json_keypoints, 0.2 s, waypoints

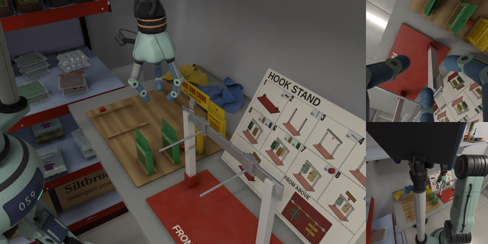R 404 150 292, 0 -1 -100, 69 72 -1, 46, tips 0 -31 147, 27 16 147, -27 15 146. Base. Camera 641 -471 672, -23 78 -58, 97 25 -4
{"arm": {"points": [403.9, 151.2, 412.4, 380.7, 126.7, 292.6, 426.5, 174.2, 292.2], "thumb": [0.0, -31.3, 146.6], "index": [26.8, 15.7, 146.7], "middle": [-26.6, 15.4, 146.1]}, "base": [0.0, 0.0, 0.000]}

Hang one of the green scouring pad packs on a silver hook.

{"arm": {"points": [349.2, 170.7, 308.0, 322.9, 145.7, 188.9, 368.3, 194.0, 187.2], "thumb": [0.0, -31.0, 146.4], "index": [26.2, 15.4, 146.7], "middle": [-27.2, 15.7, 146.1]}, "base": [-0.9, 0.2, 0.000]}
